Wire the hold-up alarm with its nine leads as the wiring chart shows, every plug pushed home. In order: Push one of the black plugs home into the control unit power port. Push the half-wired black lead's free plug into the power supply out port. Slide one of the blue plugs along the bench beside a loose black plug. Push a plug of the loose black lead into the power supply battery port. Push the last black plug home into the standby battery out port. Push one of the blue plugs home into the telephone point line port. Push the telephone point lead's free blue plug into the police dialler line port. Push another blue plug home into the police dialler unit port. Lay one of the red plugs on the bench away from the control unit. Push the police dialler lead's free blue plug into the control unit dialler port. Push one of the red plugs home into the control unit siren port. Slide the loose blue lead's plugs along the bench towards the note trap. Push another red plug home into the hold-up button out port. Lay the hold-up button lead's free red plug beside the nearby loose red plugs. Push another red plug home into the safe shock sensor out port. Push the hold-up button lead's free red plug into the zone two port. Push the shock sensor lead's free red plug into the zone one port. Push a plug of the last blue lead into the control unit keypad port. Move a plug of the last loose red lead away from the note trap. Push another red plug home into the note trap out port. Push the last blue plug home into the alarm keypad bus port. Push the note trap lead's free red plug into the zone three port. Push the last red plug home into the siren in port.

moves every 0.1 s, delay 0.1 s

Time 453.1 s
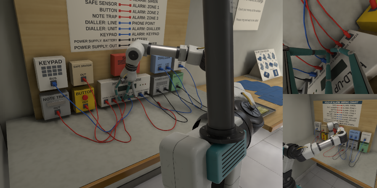C523 R479613498479595524437468570014t500481667i507505700m487500701e583546472

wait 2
Ri505503499m494504500
Rm494503499
Ri505502499
Ri507503500m498503500
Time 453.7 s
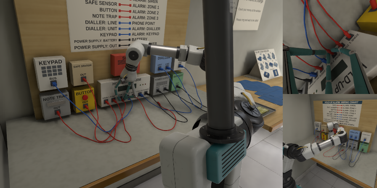C523 R479613498479595524437468570020t500481667i511507699m483503700e583546472

Ri504502501m501504500
Rm502504500
Ri500500501m502503500
hold
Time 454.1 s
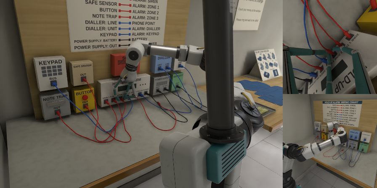C523 R479613498479595524437468570024t500481667i515509700m484508700e583546472

hold
R503500494500504500500
R506501490501508501500m501501500
R507501488502511501500
R507501488502512501500
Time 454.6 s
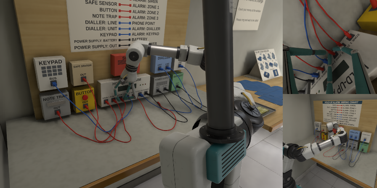C523 R480613496480594526442467574024t500481667i515509700m485509700e584546471

R505500492501509501500
hold
hold
hold
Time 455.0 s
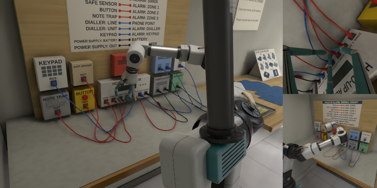C523 R481614494481594528448466578024t500481667i515509700m485509700e585545471

hold
Ri494496500m507496500
Ri490494497m511494497
Ri490493497m511493496
Ri490494497m512493495
R500499498i489494496m512493495
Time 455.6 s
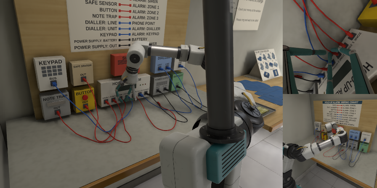C523 R481614495481594528448466578012t500481667i508504698m493503698e585545471

Ri488494495m513494495
Ri487495495m513495495
Ri486496495m514497495
Ri486497495m515498495
Ri485498494m515499494
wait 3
R499498501
R499496503
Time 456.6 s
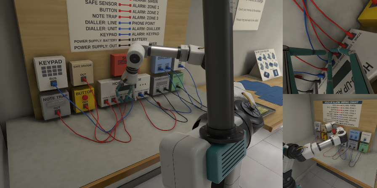C523 R481614495481594528448466578011t500481667i507504698m493503698e585545471

R497496507
R495495510
R493496511e491498500
R491496512
